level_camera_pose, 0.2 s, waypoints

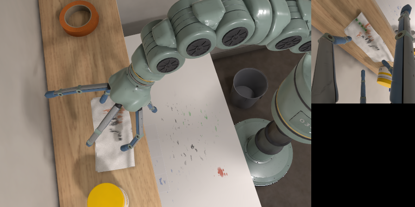R -167 698 216, -53 82 -23, 17 -16 -97, 125, tips 0 -67 192, 136 -44 168, 44 60 192, -39 53 192, -138 -45 166. Camera 1341, -6 93 35, 100 6 0
R458674304447582477517484403125t500500500i500500500m500500500r500500500l500500500

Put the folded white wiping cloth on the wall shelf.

R467666306446581477517484403140t500490500i502499497m501502500r494508500
